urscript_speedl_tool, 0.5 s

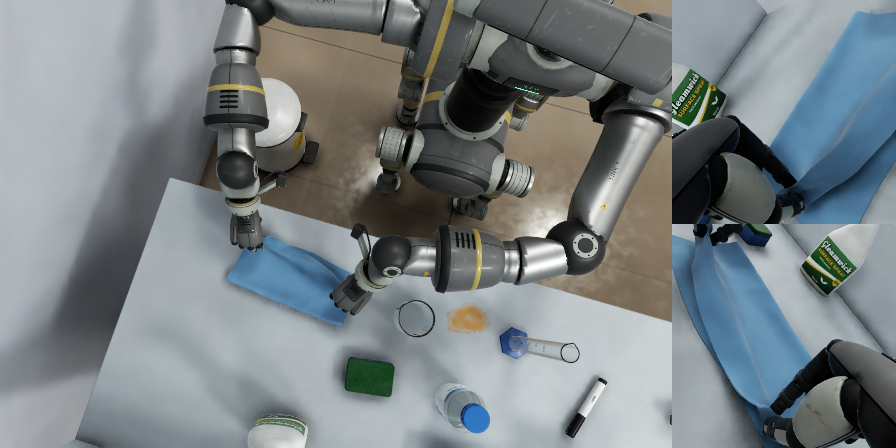R -160 1039 147, 0 100 -5, 6 -5 -100, 0, tips 13 30 104, 14 45 105, 5 37 57, -9 34 50, -18 34 46. L 21 1028 36, 0 100 0, 73 0 68, 0, tips 12 -31 104, 14 -45 105, 6 -37 57, -9 -35 51, -18 -34 46. Camera 1059, 0 99 17, 100 0 0

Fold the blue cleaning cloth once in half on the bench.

speedl(in_tool([0.000, 0.000, 0.000, 0.00, 0.00, 0.00]), a=5) # right
rq_move(206) # right
set_thumb([0.000, -0.015, 0.000]) # right
set_index([-0.001, 0.016, 0.000]) # right
set_middle([0.000, 0.001, 0.006]) # right
set_ring([0.000, 0.000, 0.009]) # right
set_little([0.000, -0.003, 0.004]) # right
speedl(in_tool([0.000, 0.000, 0.000, 0.00, 0.00, 0.00]), a=5) # left
rq_move(206) # left
set_thumb([0.000, 0.013, 0.002]) # left
set_index([-0.001, -0.017, 0.000]) # left
set_middle([-0.002, 0.002, 0.007]) # left
set_ring([0.000, 0.000, 0.005]) # left
set_little([-0.002, -0.001, 0.003]) # left
